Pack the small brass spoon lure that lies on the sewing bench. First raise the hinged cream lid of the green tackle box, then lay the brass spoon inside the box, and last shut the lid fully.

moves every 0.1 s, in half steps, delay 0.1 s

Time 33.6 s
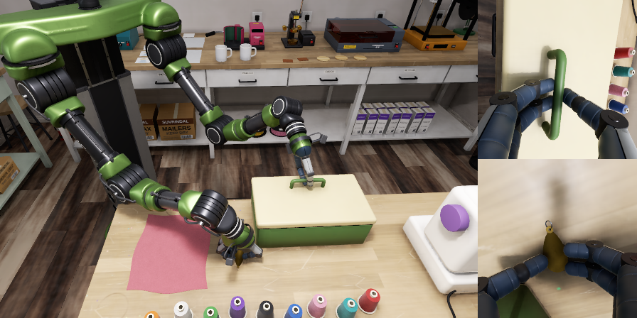C541 R500695364502600507402500519016t500482629i512515631m488515631e412664409 L554657407528587459505456410003t500511645i512490647m488493646e481666488

R498490501t500503499m500497499 L499470489515500500500
R498482501 L498456483520500501500t500491497i500511496m500506497
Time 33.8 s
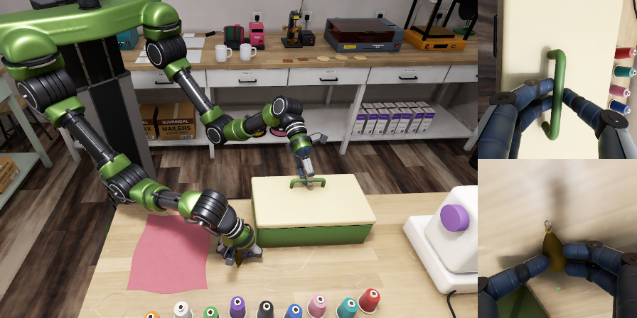C541 R500695364501600507402500519014t500483628i512514630m488514630e412664409 L554656406528588461505458409002t500511645i512489647m488493646e481665488

R498468499499500498500 L499450479527500501500
R498454499497500495500t500502499i500499500 L501446473529500501500
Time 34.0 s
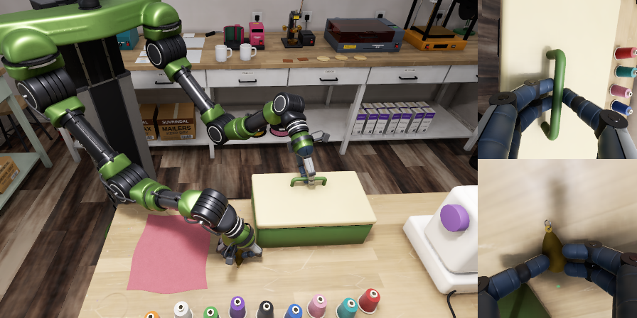C541 R500694364501600507402500519013t500483628i512514629m488514630e412663409 L554653405528590467506464407002t500511645i512490647m488493646e483662485

R496440501496498493500i500498500 L500446469531500502500
R490432506492496492500 L501446465531500502500
